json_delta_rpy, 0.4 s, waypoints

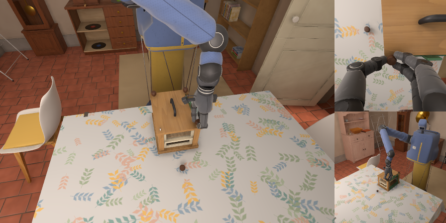R 829 -11 197, -1 0 -100, -100 7 1, 13, tips 0 -19 175, 15 18 177, -15 17 176. Base. Camera 1288 -224 785, -67 11 -73, 16 99 0

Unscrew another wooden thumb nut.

{"arm": {"position": {"x": -1.7, "y": 2.3, "z": 2.0}, "rotation": {"roll": 0.2, "pitch": -0.1, "yaw": 49.4}, "grip": 0.00, "thumb": {"thumb_x": 0.0, "thumb_y": 23.6, "thumb_z": -11.4}, "index": {"index_x": 0.0, "index_y": -18.6, "index_z": -7.6}, "middle": {"middle_x": 0.0, "middle_y": -15.2, "middle_z": -6.2}}}
